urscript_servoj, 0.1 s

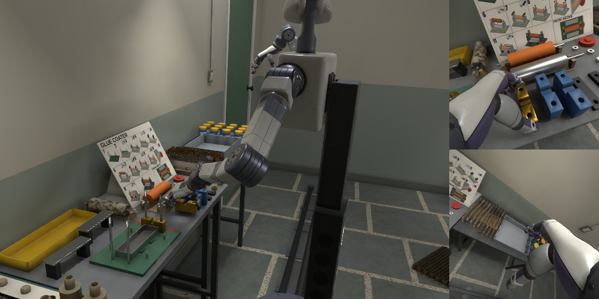R joints 2 70 52 130 87 -112 26, 342 -422 516, 0 0 -100, 100 0 0, 96, tips 15 -12 123, 21 106 124, 4 106 125, -13 107 122, -28 104 102. L joints -2 57 -42 109 10 -30 80, 420 234 49, 5 -42 -91, -99 -14 0, 82, tips 14 0 125, 20 -98 126, 3 -98 125, -12 -95 122, -27 -92 108. Torso joints 901. Base. Camera -241 1412 701, 37 -88 -30, -91 -40 4
servoj([0.0286, 1.2265, 0.9074, 2.2768, 1.5187, -1.9478, 0.4545]) # right
rq_move(0) # right
set_thumb([0.015, -0.012, 0.123]) # right
set_index([0.021, 0.106, 0.124]) # right
set_middle([0.004, 0.106, 0.125]) # right
set_ring([-0.013, 0.107, 0.122]) # right
set_little([-0.028, 0.104, 0.102]) # right
servoj([-0.0296, 0.9888, -0.7410, 1.9105, 0.1824, -0.5273, 1.3877]) # left
rq_move(36) # left
set_thumb([0.014, 0.000, 0.125]) # left
set_index([0.020, -0.098, 0.126]) # left
set_middle([0.003, -0.098, 0.125]) # left
set_ring([-0.012, -0.095, 0.122]) # left
set_little([-0.027, -0.092, 0.108]) # left
set_torso([0.901])
set_base([0.000, 0.000, 0.0000])

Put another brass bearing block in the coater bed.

servoj([0.0285, 1.2227, 0.9105, 2.2779, 1.5179, -1.9509, 0.4523]) # right
servoj([-0.0286, 1.0473, -0.7187, 1.9967, 0.2206, -0.5722, 1.3988]) # left
rq_move(75) # left
set_thumb([0.016, -0.032, 0.125]) # left
set_index([0.020, -0.079, 0.128]) # left
set_middle([0.004, -0.087, 0.125]) # left
set_little([-0.028, -0.095, 0.107]) # left
set_base([0.000, 0.000, -0.0001])
